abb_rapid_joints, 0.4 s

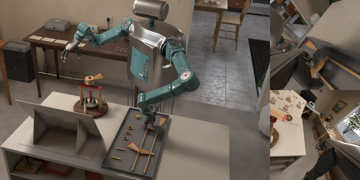R joints 41 44 -16 121 43 -101 33, 484 -295 230, 0 0 -100, 100 0 0, 96, tips 15 -12 123, 21 106 124, 4 106 125. L joints 90 70 -121 112 93 -68 -117, 297 371 15, 23 16 -96, 88 39 27, 16, tips 17 -25 106, 18 -68 108, 6 -44 68. Torso joints 355. Base. Camera 1205 1465 1157, -50 -69 -53, -83 56 6
T_ROB_R: MoveAbsJ [41.4,44.0,-16.1,121.3,42.6,-101.5,32.8], vmax, fine, tool0;
T_ROB_R: g_MoveTo 96.0;
T_ROB_R: Set_thumb [15.0,-11.9,123.1];
T_ROB_R: Set_index [21.2,105.6,124.3];
T_ROB_R: Set_middle [4.0,106.2,125.3];
T_ROB_L: MoveAbsJ [89.8,70.3,-121.4,112.0,93.0,-68.4,-116.7], vmax, fine, tool0;
T_ROB_L: g_MoveTo 15.6;
T_ROB_L: Set_thumb [17.1,-25.3,106.3];
T_ROB_L: Set_index [17.6,-67.9,107.9];
T_ROB_L: Set_middle [6.3,-43.9,67.8];
Set_torso [355.1];
Set_base [0.0,0.0,0.0];

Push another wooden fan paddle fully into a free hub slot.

T_ROB_L: MoveAbsJ [92.0,72.3,-120.0,114.5,93.8,-71.8,-116.1], vmax, fine, tool0;
T_ROB_L: g_MoveTo 0.9;
T_ROB_L: Set_thumb [17.0,-28.1,105.3];
T_ROB_L: Set_index [18.2,-63.7,106.5];
T_ROB_L: Set_middle [6.3,-43.9,64.8];
Set_base [0.1,0.0,0.0];
